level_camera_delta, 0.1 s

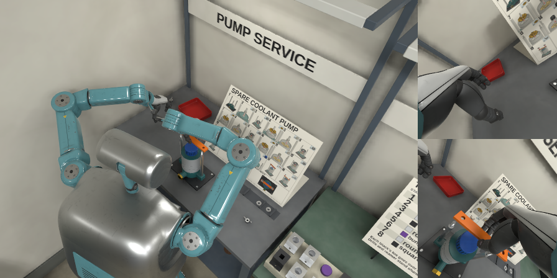R -39 1002 860, 0 100 0, 70 0 71, 19, tips 15 28 124, 23 62 125, 6 62 125. L -193 1067 1057, 0 100 0, -59 0 -81, 66, tips 15 -6 125, 24 -87 125, 7 -87 125. Base. Camera 1240, 2 76 65, 100 -3 0

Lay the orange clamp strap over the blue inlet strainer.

R490510500500500500485t501518495i499490497m500491496 L501500500500500500501t500500500i500500500m500500500 B500500500
